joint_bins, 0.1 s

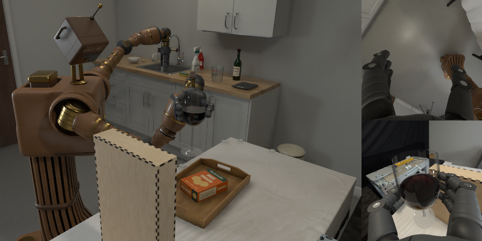R joints 66 19 87 105 102 -62, 539 -596 1282, -15 -97 -17, -99 16 0, 73, tips 0 -50 145, 23 39 147, 0 41 147, -23 35 147. L joints -34 136 37 144 -98 56, 508 686 1180, 0 0 -100, 0 -100 0, 126, tips 0 76 145, 23 -74 147, 0 -74 147, -23 -74 147. Torso joints 630. Camera 406 -1530 1618, 9 93 -36, 100 -9 3

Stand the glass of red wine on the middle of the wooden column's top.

134 133 127 126 129 122 117 128 128 128 128 128 128 128 128 128 128 128 128 128 128 128 128 128 128 255 128 128 128 128 128 128 128 128 128 128 128 128 128
